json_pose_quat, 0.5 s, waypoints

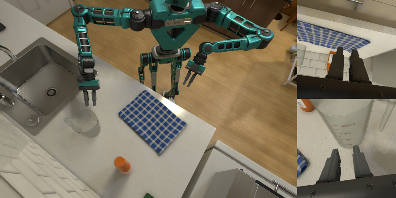R 431 -536 99, 79 -11 -60, -13 -99 1, 27. L 409 -8 119, 55 -50 -67, 67 74 0, 16. Camera 865 -345 933, -44 12 -89, 19 98 4
{"right": {"position": [0.431, -0.536, 0.099], "rotation": [0.032, 0.894, -0.056, 0.444], "gripper": 0.027}, "left": {"position": [0.409, -0.008, 0.119], "rotation": [0.381, 0.328, 0.851, -0.149], "gripper": 0.016}}

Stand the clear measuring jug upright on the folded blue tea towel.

{"right": {"position": [0.452, -0.623, 0.116], "rotation": [0.076, 0.844, -0.121, 0.516]}, "left": {"position": [0.454, 0.053, 0.131], "rotation": [0.369, 0.301, 0.870, -0.128]}}
